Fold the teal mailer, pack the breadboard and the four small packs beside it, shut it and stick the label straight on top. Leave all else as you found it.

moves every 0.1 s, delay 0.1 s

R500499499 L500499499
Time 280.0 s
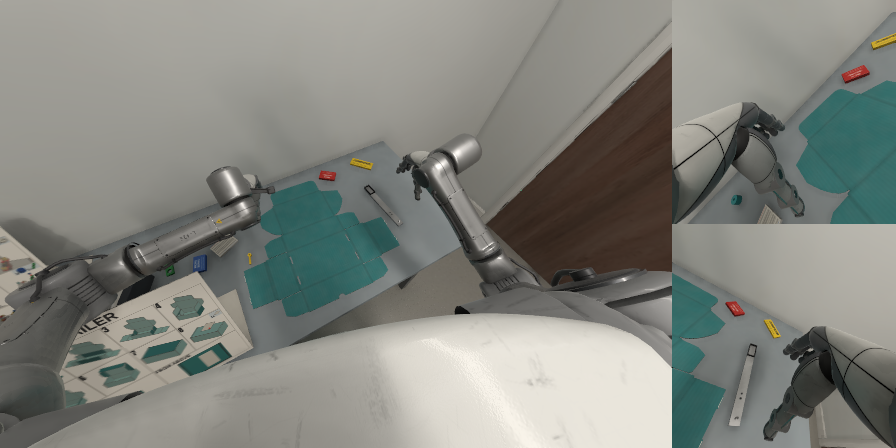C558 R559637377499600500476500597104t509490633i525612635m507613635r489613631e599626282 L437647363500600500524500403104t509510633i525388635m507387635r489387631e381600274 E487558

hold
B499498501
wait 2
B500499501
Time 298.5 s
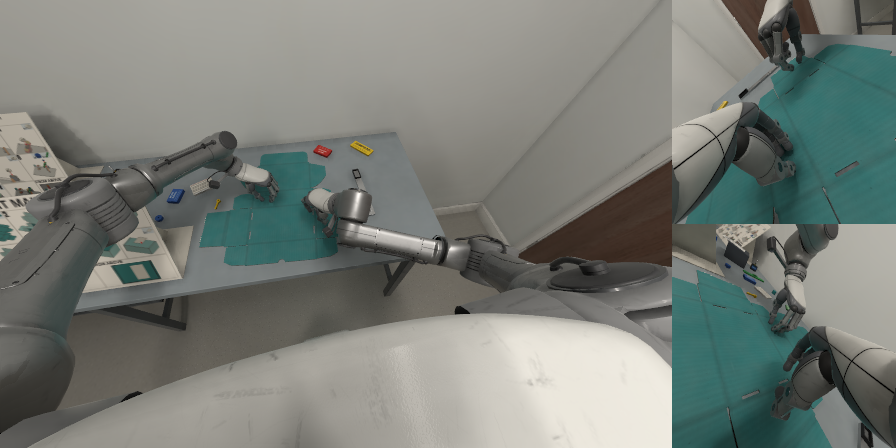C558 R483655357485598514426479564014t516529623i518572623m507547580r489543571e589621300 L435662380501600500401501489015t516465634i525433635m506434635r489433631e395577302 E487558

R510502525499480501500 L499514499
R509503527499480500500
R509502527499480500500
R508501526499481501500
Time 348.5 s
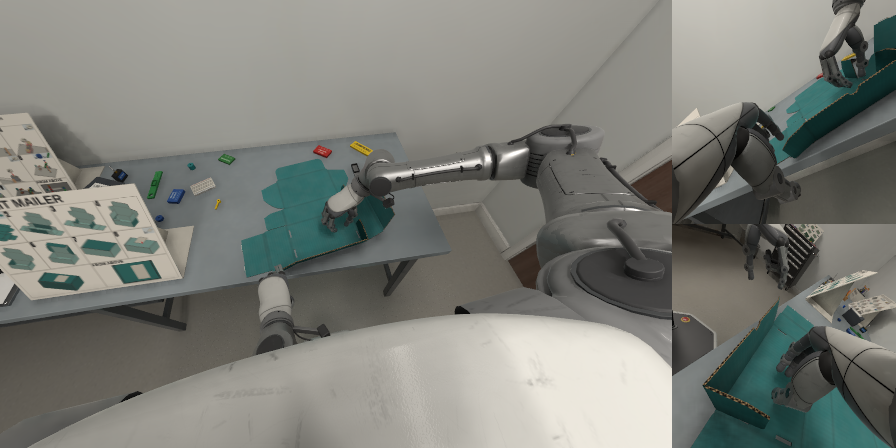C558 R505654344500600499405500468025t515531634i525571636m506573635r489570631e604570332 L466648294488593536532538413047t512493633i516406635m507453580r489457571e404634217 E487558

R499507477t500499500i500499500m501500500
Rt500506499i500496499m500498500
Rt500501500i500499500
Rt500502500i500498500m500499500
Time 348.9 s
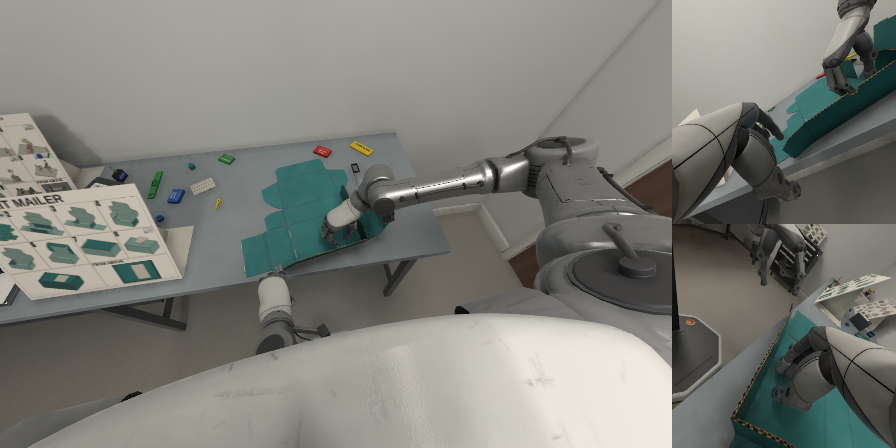C558 R504657336500600499406500467017t516535634i525567635m507569635r489568631e606575330 L466648294487593536532538413047t511493634i516406635m507453580r489457571e404634217 E487558

Rt500508498i500495499m500497499
Rt500499500i501500500m500499500
Ri500502500m500499500
R500500499
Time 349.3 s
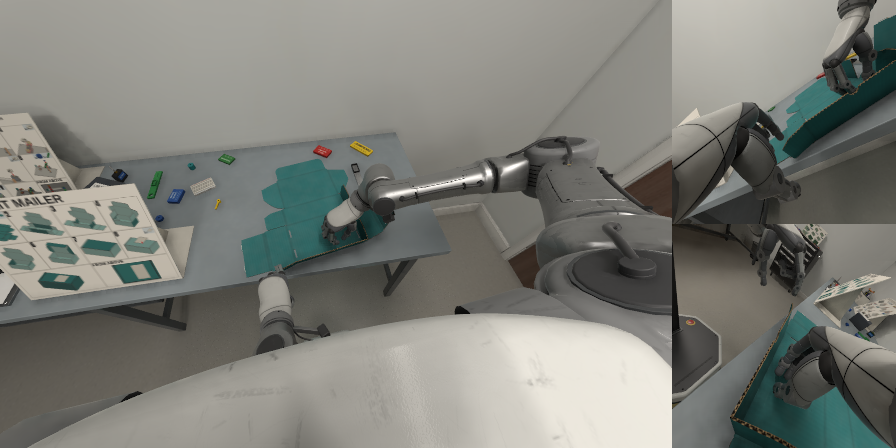C558 R504657336500600499406500467013t516537633i525565635m506567635r489568631e606575330 L466648294488593536532538413047t511493634i516406635m507453580r489457571e404634217 E487558

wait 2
R500499499
R500500499
R500508499 L500501498
R501517499 L501504497500501501500
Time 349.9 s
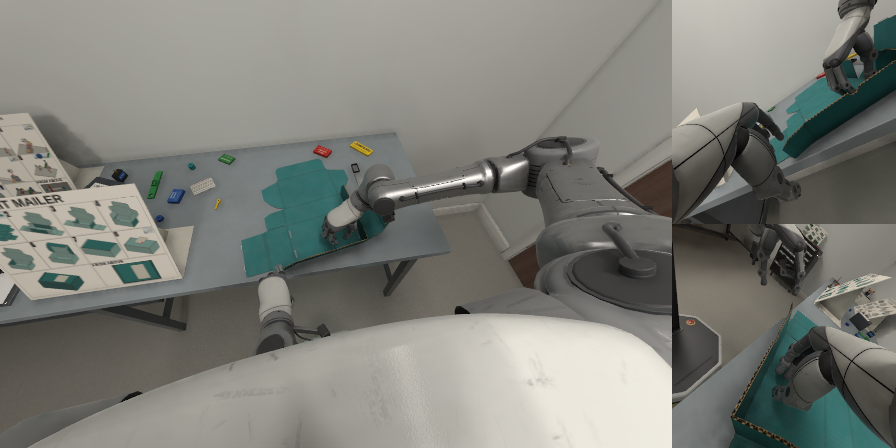C558 R504657336500600499406500467017t516534634i525567635m507567635r489568631e606575330 L466648294488593536532538413047t511493634i516406635m507453580r489457571e404634217 E487558

R501520499 L501516497502501501500
R500517499501501500500 L499527500503500501500e492497497
R500512499i500501500 L498525502503500501500
R501512499500500500500t500504500i500499500m500499500 L496515507
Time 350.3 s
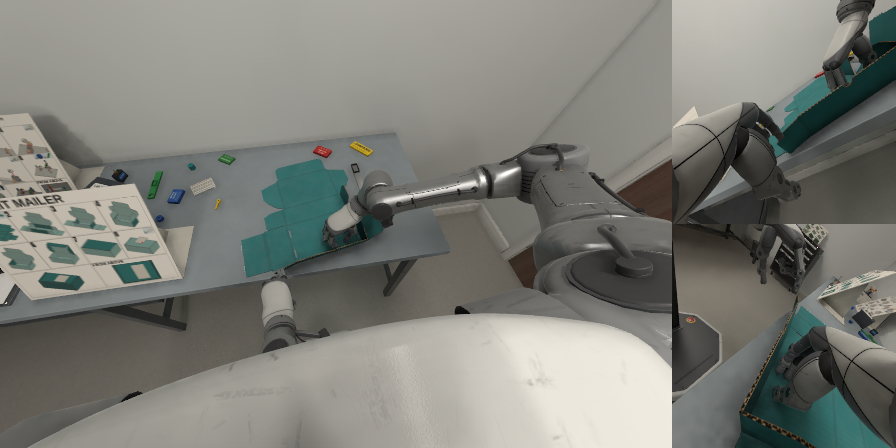C558 R504663336500600500406500467017t516534634i525567635m507567635r489568631e605578329 L466655294486592538531540414047t511493634i516406635m507453580r489457571e402633216 E487558

R501512500t501509498i500497499m500498499 L491502519
Rt501514497i499494499m500497499 L486493531t500499499i500501499e491497520
Rt501513497 L487492533e492497524
Rt501512497i499496499 L492496531t500499499i500501499e496498523
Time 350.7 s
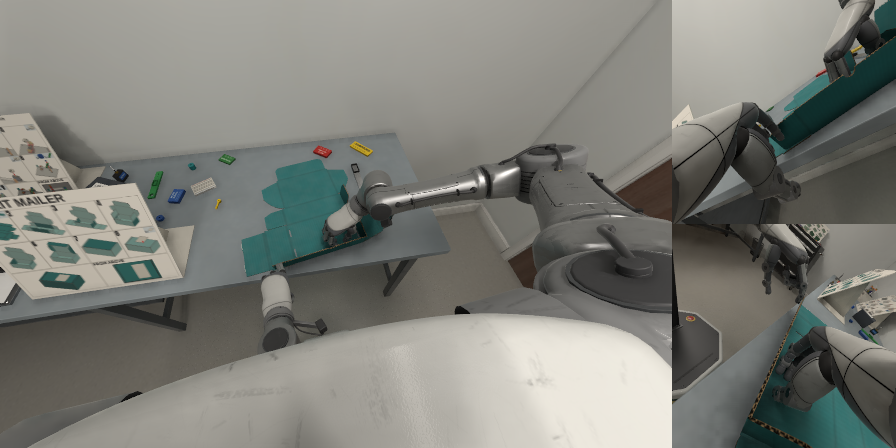C558 R504663337501600500406501467015t516534633i525566634m507565634r489568631e604578330 L462657302486591539530542414046t512492633i516407635m507453580r489457571e400632221 E487558

R499512498t500509498 L498498530497500498500t501496496i500502496e504501524
Rt500506499i500501500m500501500 L504497530493500497500t500494500i500505500m500500499r500500499e510503527
Rt500505500 L511496527490500497500t501484498i501514498m500500497r500500497e517505529
Rt500504500i501502501m500501501 L516495524490500497500t501480497i502518497m500500496r500500497e522505529
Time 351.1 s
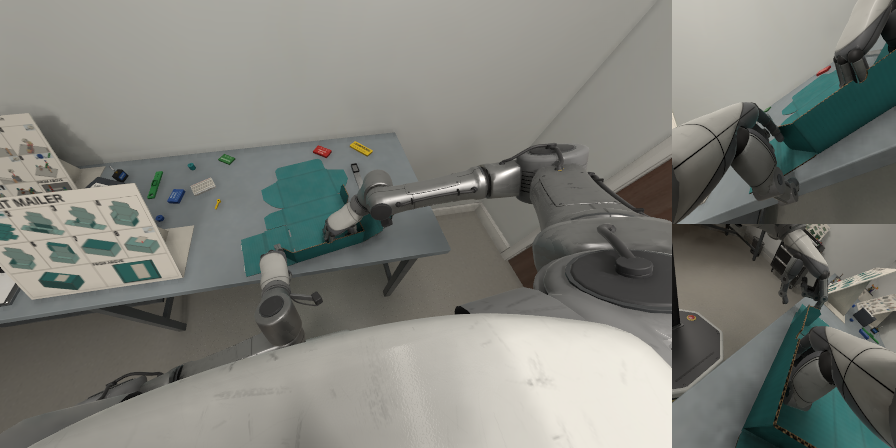C558 R505663337502600500405502467010t516537633i524562633m507564634r489568631e604578330 L461656315488593534531536412040t513488631i516412632m507453580r489457571e400632231 E487558

Rt500504500 L521495517491500497500t501477494i503520494m500500496r500500497e525506526
Rt500504500 L524496510492500497500t500484495i502515495m500500497r500500497e526506521
Rt500503500i500502501m500501501 L523498505t498515500i499492495m500500504r500500503
Rt500502500m500502501 L523498502t498515499i500497495
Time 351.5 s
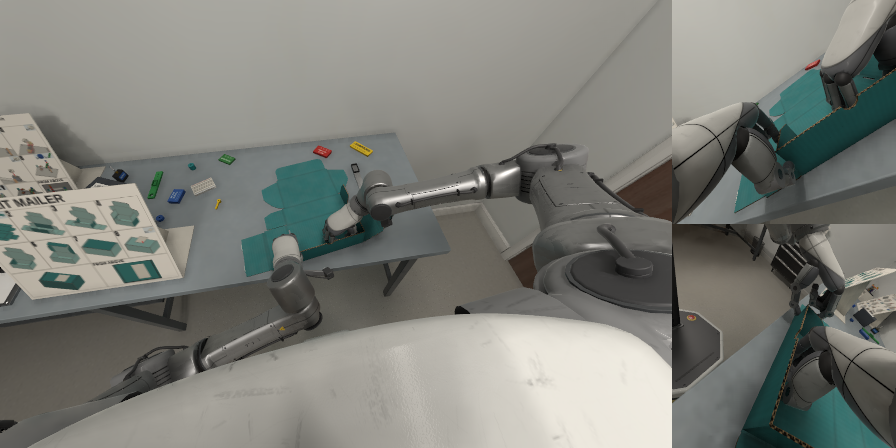C558 R505663337502600500405502467011t516536633i524562634m506564634r489568631e604578330 L470655321492597521533523408008t516467628i518433628m507453575r489457567e410634242 E487558

Ri500503501 L520500499t497513503i502514495m500500503r500500503
Rt500501500 L516501497t499496502i504525493m500500498r500499498
L510501497t500483499i505526489m500500497r500500497
Rt500500501i501504501m500503501 L505500498t501479496i504517490m500500497r500500497
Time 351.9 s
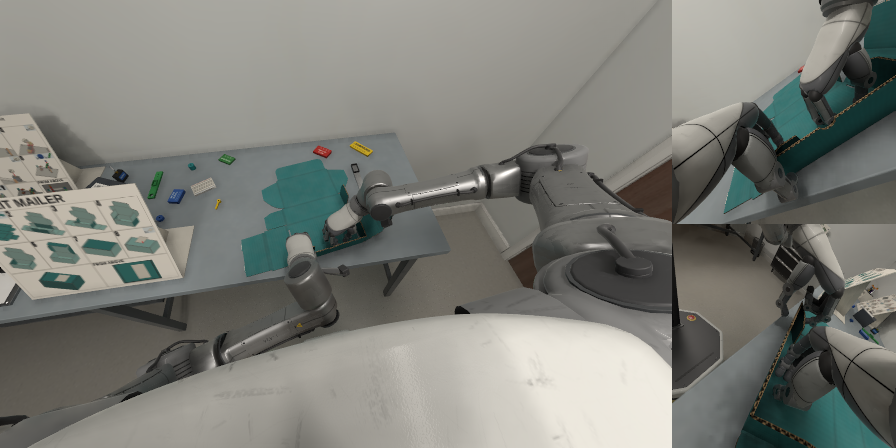C558 R505663337502600500406502467011t516536633i524562634m506564634r489568631e604578330 L478655321492598521533522408017t514481630i520443621m507453578r489456570e418636244 E487558

L503499499t499486497i501507496m500500497r500500497
Rt500501501i500503501m500502501 L504499500t499485497i501507497m500500497r500500497
Rt500502500 Lt499491498i501504498m500500497r500500497
Lt501484494i502511496m500500497r500499497
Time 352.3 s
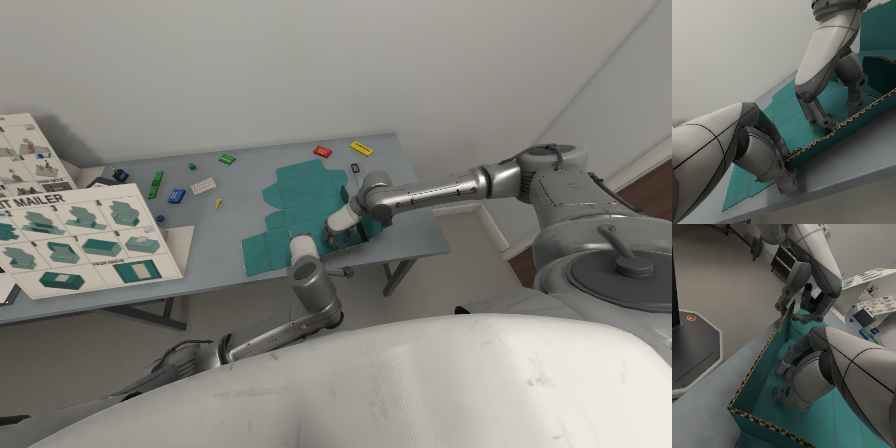C558 R505663337502600500406502467014t516534634i525564634m506565635r489568631e605578330 L480655321492598521533522408004t515472629i522452617m507453574r489456566e420637244 E487558

Lt504469481i503515492m500500497r500499497
Rt500502500 Lt503473487i502512494
Rt500503500 Lt501488497i501504498m500500501r500501501
L503498500499501500500t499503501i499496501m500500502r500501502
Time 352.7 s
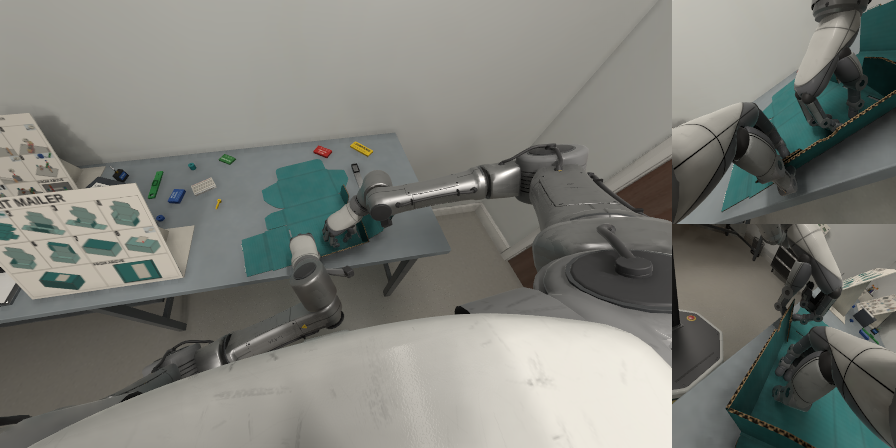C558 R505663337502600500406502467014t516534634i524563634m506565635r489568631e605578330 L480655321493598521533522408004t515473628i522453618m507453570r489455562e420637244 E487558

L503497500
L502494500t500501501i500498500
Rm500501500 L500487500t500501500e502499507
R500511499 L498480500t500500499i499496501m500500501r500500501e501498510
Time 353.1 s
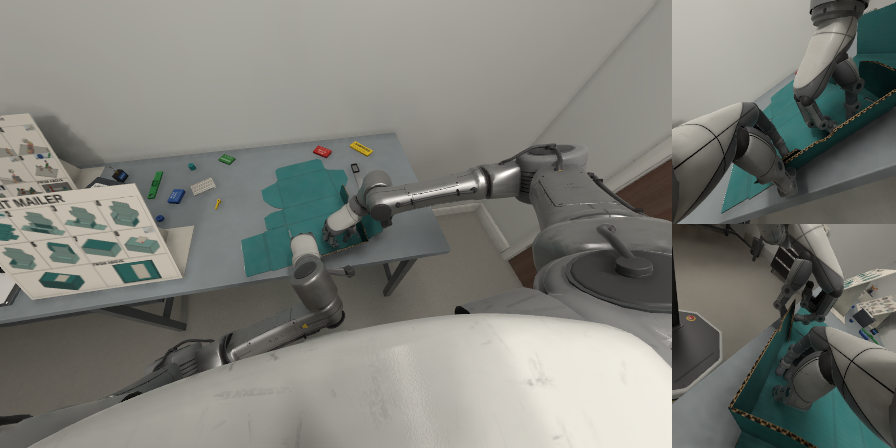C558 R504663337501600500406501467014t516535634i524564634m506565635r489568631e604578330 L481654321493598520532522408008t515476629i521449619m507453572r489456564e421637245 E487558

R500501500t500503500 L493476501500504500500t501494496i498489503m500500502r500500504e492496510
R500490503 L486477504500510500500t502492495i497485504m499499504r500500505
R498487518 L479482505500515500500t502493494i498487503m499499504r500500505
R498491532t499497501i501502501m500501501 L475488504500518500500t501493496i499497501m499499503
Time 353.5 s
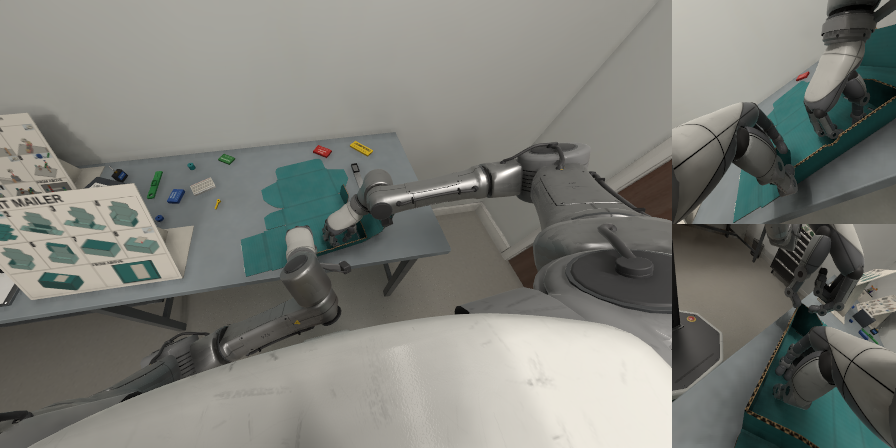C558 R505661337501600500406501467012t516537634i524565635m506566635r489568631e605577329 L478645321494598521526521406009t516471625i519439622m507453575r489456568e417635247 E487558

R498501530 L474493504500520500500t500499499i499498501m500500502r500500502
R498508521i500501500 L474495505500520500500t499504500i499495500m500500502e444473498
R499513510t500499500 L475497504500520499500t499506500i499493500e444469496
R500515503 L475499503500520499500t500501500i500499500m500500502e446466492
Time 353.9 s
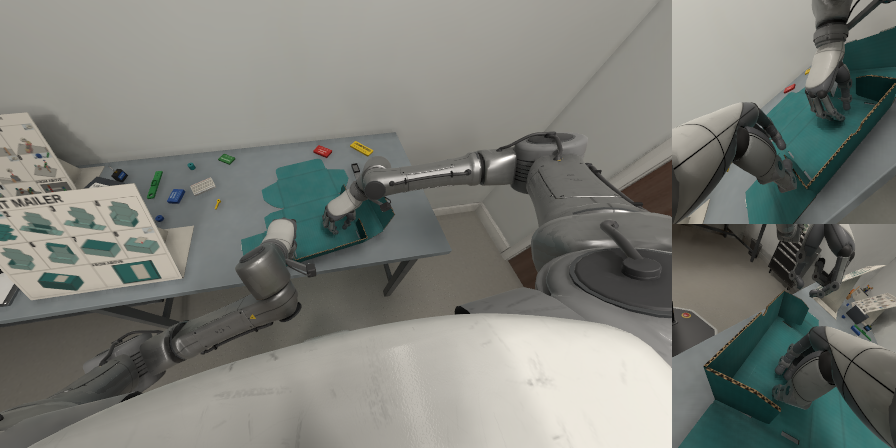C558 R504661348500600499406500467016t516534635i525567636m506567636r489568631e601575332 L469641324499598521499521402010t517468622i518432624m507452578r489456571e397626247 E487558

R501513499 L475503501500520499500t500501500i500498500m500501501e449463489
L475506500500520499500m500501501e452461488
L475510500500520499500
Rm500501500 L475511500500520499500t500501500
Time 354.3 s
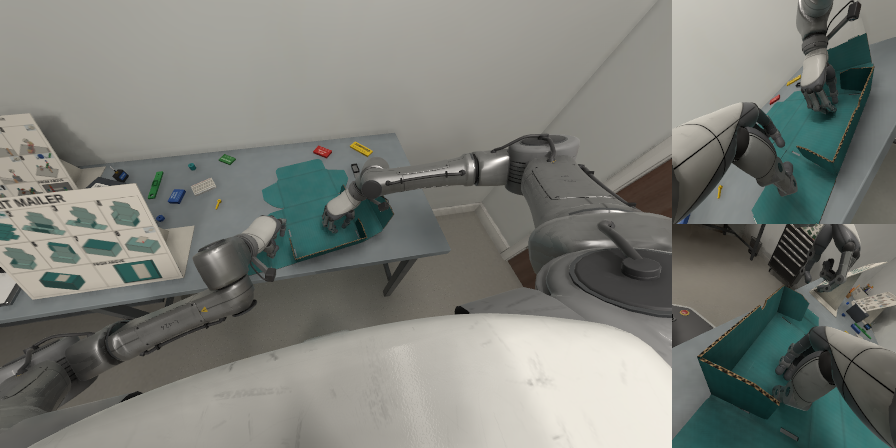C558 R504663351500600500406501467016t516534634i524566635m506567635r489568631e600576334 L459642325506598520470521407014t516471622i518427623m507453580r489456571e375612244 E487558

Ri501501501 L476512499500520499500
L477512499499520499500i500501500
Ri501502501 L477513499499520499500
L476512499500520499500
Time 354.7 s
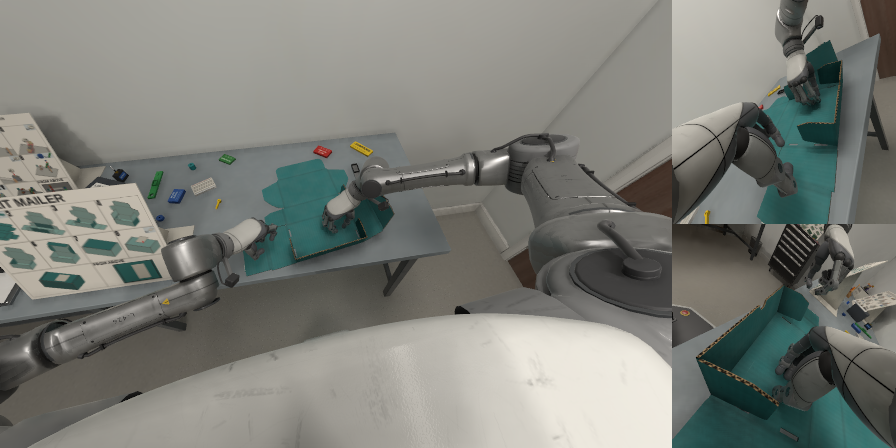C558 R504663351501600500405501467017t516534634i525566635m506567635r489568631e600576334 L449647324511598518444521420015t516472622i518427623m507453580r489456571e361595241 E487558

L476512498500520500500
Ri500503501 L477512498499520500500
L477512498499520499500
Ri500504501 L477512498499520499500
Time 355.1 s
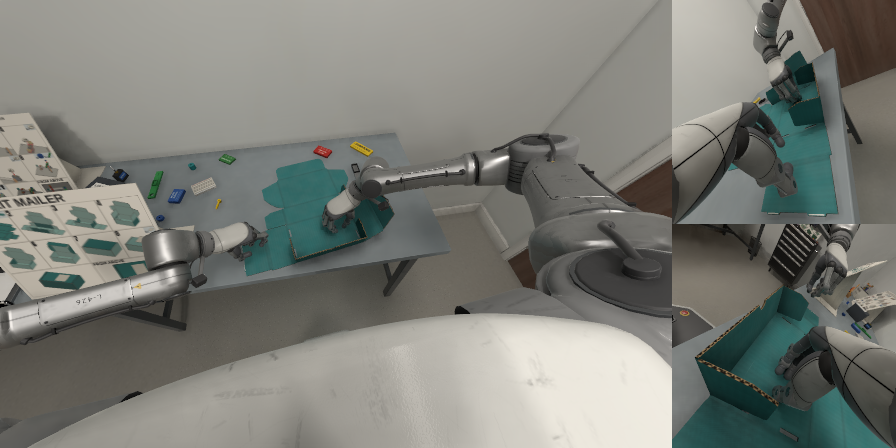C558 R504663351501600500405501468017t516534634i525566635m506567635r489568631e600576334 L440652323516598514423521440015t516472622i518427623m507453580r489456571e353575247 E487558

L477512499499520500500
L476511500499518501500e519438565
Rt500500501i500504501 L482507501499512501500e518460546
L492503500e510483521
